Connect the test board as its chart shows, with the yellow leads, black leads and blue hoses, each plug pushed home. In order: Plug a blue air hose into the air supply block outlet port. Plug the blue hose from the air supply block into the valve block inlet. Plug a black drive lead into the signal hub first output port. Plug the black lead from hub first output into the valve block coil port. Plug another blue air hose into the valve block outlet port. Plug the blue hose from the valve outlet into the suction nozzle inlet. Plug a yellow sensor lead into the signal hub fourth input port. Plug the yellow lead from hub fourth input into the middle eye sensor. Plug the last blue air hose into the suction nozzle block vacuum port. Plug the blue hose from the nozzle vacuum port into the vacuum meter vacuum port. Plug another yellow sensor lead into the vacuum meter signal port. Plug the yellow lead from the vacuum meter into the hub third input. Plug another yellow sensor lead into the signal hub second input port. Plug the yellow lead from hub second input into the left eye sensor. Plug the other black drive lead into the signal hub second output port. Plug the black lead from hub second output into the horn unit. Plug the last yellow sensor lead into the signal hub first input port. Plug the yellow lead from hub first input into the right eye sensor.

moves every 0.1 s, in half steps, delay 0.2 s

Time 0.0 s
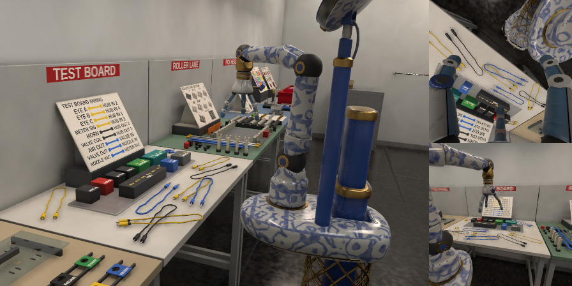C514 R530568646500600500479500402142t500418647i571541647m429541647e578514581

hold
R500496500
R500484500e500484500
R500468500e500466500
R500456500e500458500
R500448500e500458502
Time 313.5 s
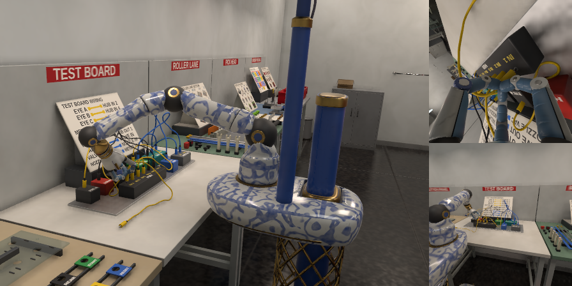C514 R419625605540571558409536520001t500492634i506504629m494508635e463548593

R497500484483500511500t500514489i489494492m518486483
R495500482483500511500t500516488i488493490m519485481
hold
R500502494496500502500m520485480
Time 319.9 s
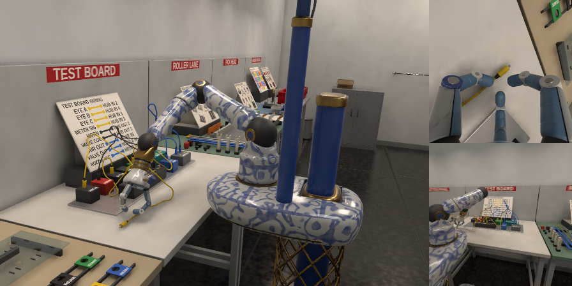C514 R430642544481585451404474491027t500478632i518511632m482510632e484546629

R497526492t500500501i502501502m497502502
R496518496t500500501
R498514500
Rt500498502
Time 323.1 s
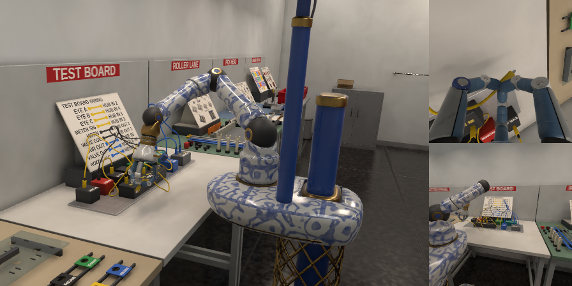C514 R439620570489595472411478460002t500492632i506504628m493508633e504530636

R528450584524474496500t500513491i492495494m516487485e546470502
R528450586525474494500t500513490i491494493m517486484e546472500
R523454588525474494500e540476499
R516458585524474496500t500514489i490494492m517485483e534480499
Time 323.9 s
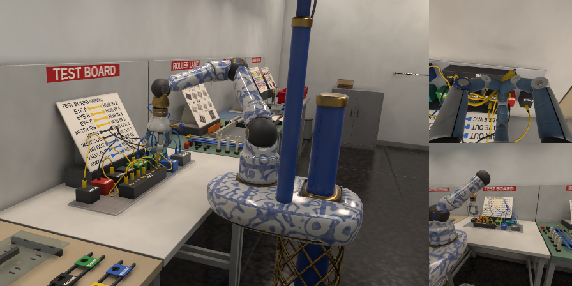C514 R447601608495600505434500425001t500492633i506504628m493508634e522521637

R456486573527476512500
R452488573529476512500e496502500
R449496570529480514500e488506499
R443506564529484514500e482506499
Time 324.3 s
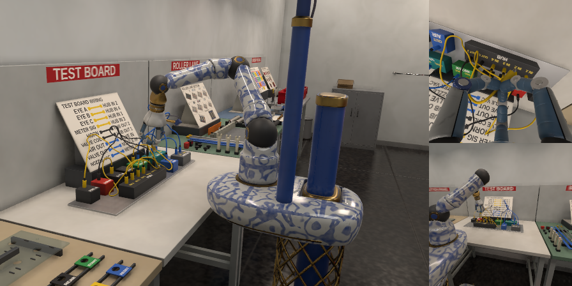C514 R438598625485596522449512415001t500492633i506504628m493508634e522520636

R433518557531486518500e468510498
R428532551531490520500e458518499
R424542546531494520500e450528500
R425548542528496522500e446536500
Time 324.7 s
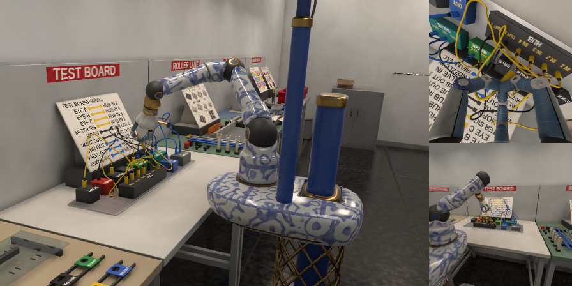C514 R423602639471587540455524414001t500492633i506504628m493508634e515523636

R431552539525496520500e448542502
R443554532519496515500e454548504
R458550523513498511500m517485482
R473544514510498507500
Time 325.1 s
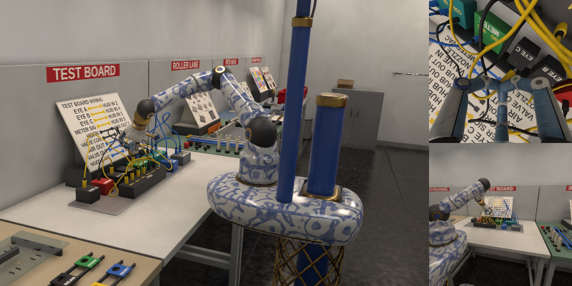C514 R408613648460575553454533418001t500493633i506504628m494508634e503533637

R483532509506498504500
R492522505504500504500t500513491i491495494m515486485
R496510502t500511493i494496497m513488488
hold
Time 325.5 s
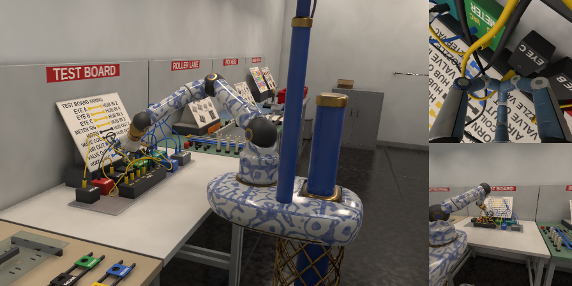C514 R404620651457571556453536419001t500493633i506504628m494508634e499538637

Rt500511492
Ri493496495
R500502500
R502510498
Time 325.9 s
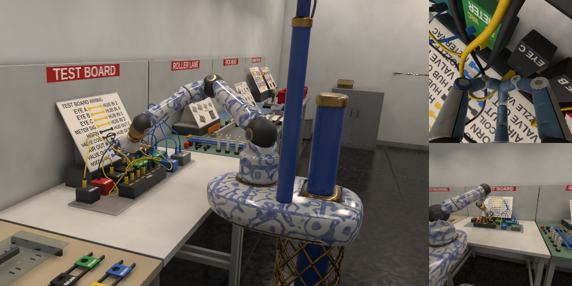C514 R403621651457570556453536419001t500493634i506504629m493508634e498539637

R502516496
R496514498
R492510501
R490506503
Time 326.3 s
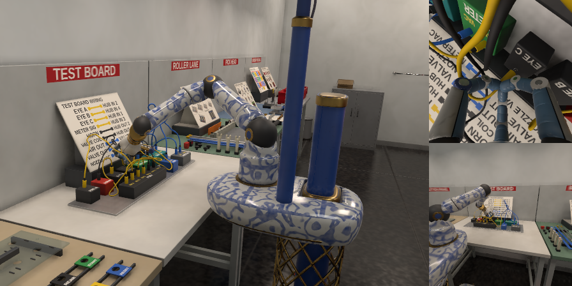C514 R403624650457570556453536419001t500493634i506504629m493508634e497540637

R490504503
R492506501e498512504
R496508502498500500500
R504504498492500495500t500512491i492495494m514487486
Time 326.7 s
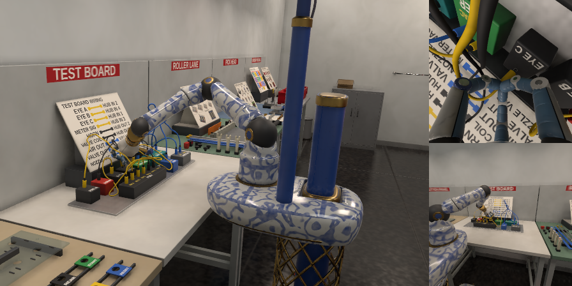C514 R401625651457570556453536419001t500493634i506504629m493508634e496541637

R510502495487498489500t500513490i491494493m516486484
R515502493485498487500t500515489i489493491m518485482
R515500493485500487500t500515488m519485481
R508500497489500491500i489493490
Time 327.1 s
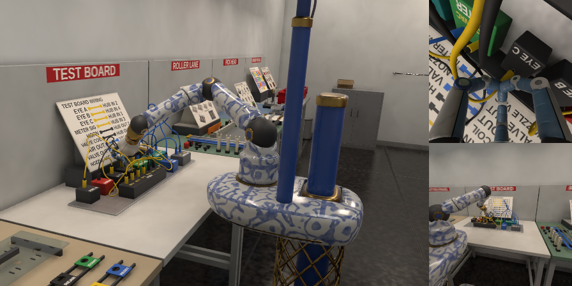C514 R402625650460576551455533417001t500493634i506504629m493508635e497542638

Rt500516488
hold
hold
R502508500492500493500
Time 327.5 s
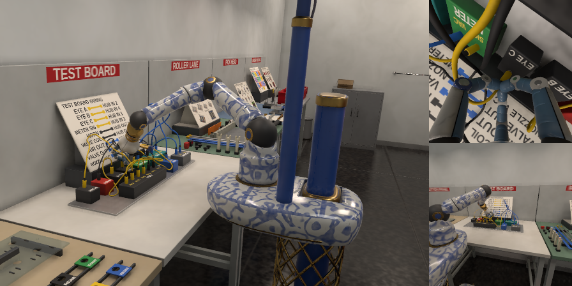C514 R404625649463581547457530415001t500493634i506504629m493508635e498541638

R502512498487500489500
R502518500489500489500
R502522500492500493500
R502524500494500496500
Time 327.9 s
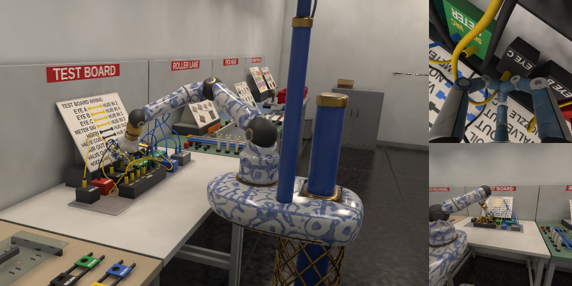C514 R404626649468585541458526413001t500493634i506504629m492508635e497542638

R502526500
R502526500
hold
hold
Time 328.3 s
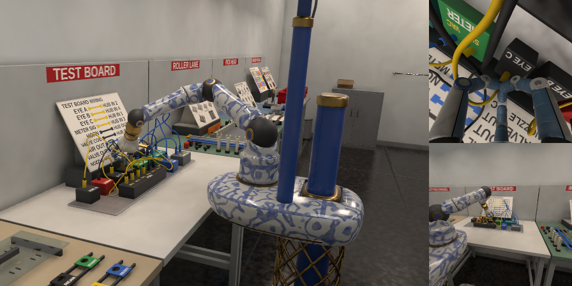C514 R404627649468586540458525413002t500492634i505504629m492508635e497543638

R504514500
R504506500t500516488i490493491e504506504
R504504500t500511491i493495494m516488485
R504502500t500504496i499498500m507493493
R502502500t500492499i508503503m495499497
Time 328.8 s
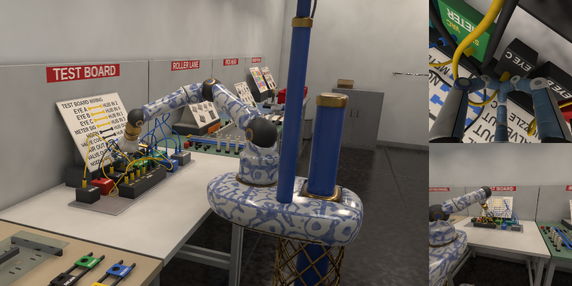C514 R404627649469586540459525412001t500492634i505504629m492508635e497544639

Rt500487500i511505503m491501497
Rt500487500m490502498
Rt500490499
Rt500494499i503502501m498501501
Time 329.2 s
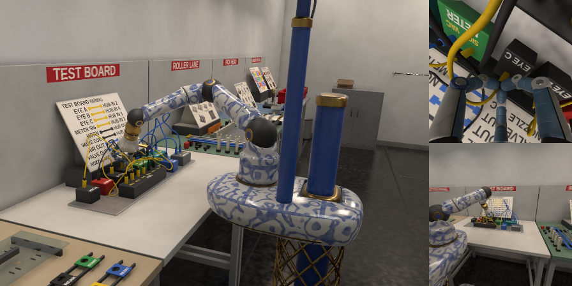C514 R404627649469587539459525412010t500486633i510506631m489508632e497544639

R502498500t500495499i503502501m499501501
R502492498t500493499i505503500m497502500
R502482496t500493500
R507464492t500495500i503502500m497502500
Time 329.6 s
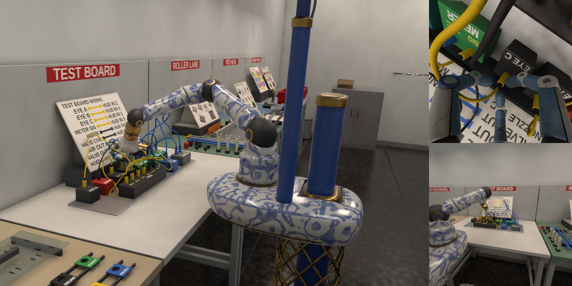C514 R404627649469587539459525412027t500476632i517510633m482510633e497543638

R511446487t500493502i498499499m502499499
R518430475t500501501i491495496m509495496e523458494
R527422466i503502500m497502500e529452492
R535418465e535446487
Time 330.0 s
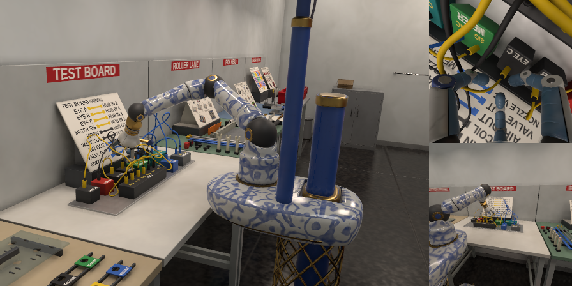C514 R406618646469587539459525412035t500469632i520511632m480511632e501536637

R541420465498500498500t500499500i510506502m490506502e539446485
R551426468494500496500t500496500i508505501m492505501e545450487
R558430470492500493500t500499500i503501500m497502500e553454490
R567438469492500493500t500496502i505503503m495503503e557458492
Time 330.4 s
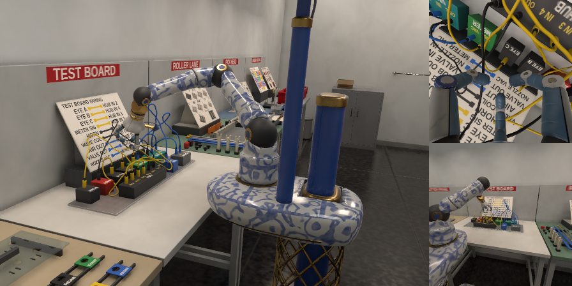C514 R414600638469587539459525412040t500471632i523514632m477513632e510524634

R573450467491500491500e561462493
R581470468489500491500t500494507i508505509m492505509e563472495
R585486468489500491500t500495507i503501502m497501502e564480499
R589496469489502489500t500494507i506503507m494503507e564486501
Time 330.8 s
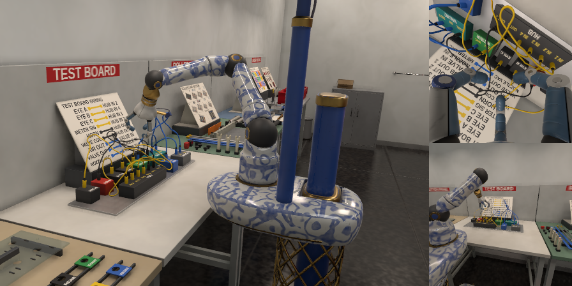C514 R430588631473590534460521411051t500467634i529517635m471517635e524515633

R591502467487502489500t500498502i501500500m499500500e564492503
R593502465487500489500t500497504i505503507m495503507e568498503
R593502467487500489500t500499500i499500500m501500500e568502503
R589500469487500489500t500496504i504503506m496503506e564506503
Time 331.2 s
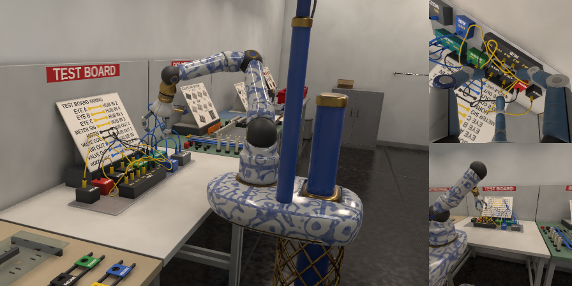C514 R450587624479594526461517410062t500461642i534519641m466519641e540513632

R581500470489500489500t500499500i500500501m500500501e558510502
R560500476491500491500t500493503i506503503m494503503e542510503
R539500485t500489502i509505501m491505501e526508504
R519500491496500496500t500484502i513508501m487508501e512504503
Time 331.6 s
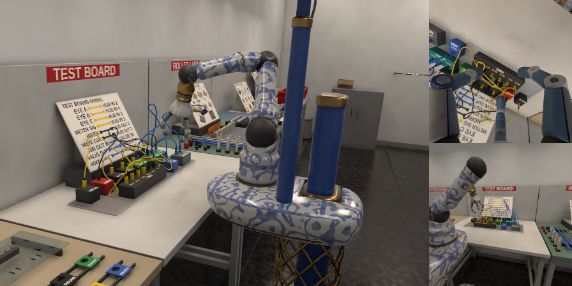C514 R469587616485597519462512408069t500458644i537522645m463522645e553514633

Rt500483501i515509501m485509501
Rt500485500i514508500m486508500
hold
hold
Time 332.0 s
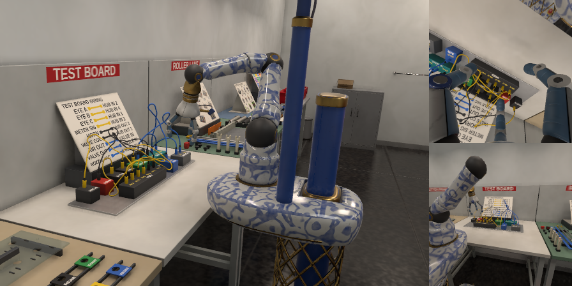C514 R472587615487598517462511408103t500440647i551530647m449530647e554515633

Rt500498500
hold
hold
hold
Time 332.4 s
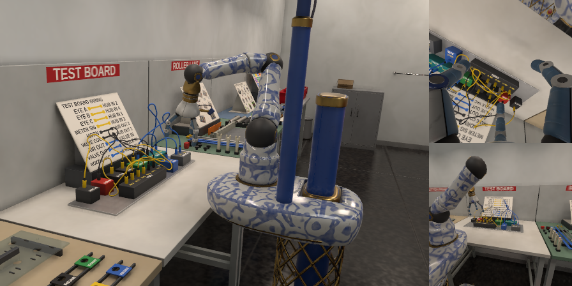C514 R472587615487598517462511408118t500433647i558533646m442533646e554515633

hold
hold
hold
hold
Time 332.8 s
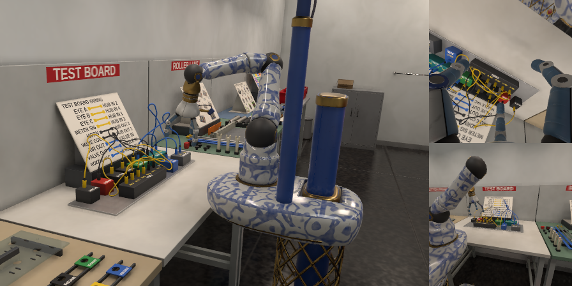C514 R472587615487598517462511408118t500433647i558534646m442533646e554515633

hold
hold
hold
hold
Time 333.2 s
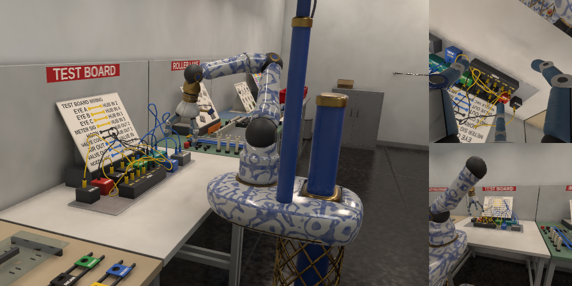C514 R472587615487598517462511408118t500433647i558534646m442533646e554515633

done
